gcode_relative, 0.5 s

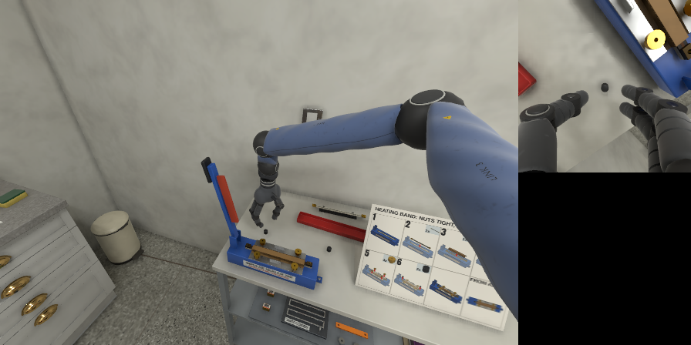R 824 89 101, 0 0 -100, -56 83 0, 50, tips 0 -37 180, 15 35 182, -15 36 181. Camera 147 12 767, 83 14 -54, 16 -99 0

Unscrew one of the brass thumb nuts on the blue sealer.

G91 G1 X0.0 Y0.1 Z0.0 A0.0 B0.0 C0.0 S152.3
M100 (thumb) 0.0 -36.7 -5.5
M100 (index) 0.0 37.1 -4.7
M100 (middle) 0.0 33.5 -5.7
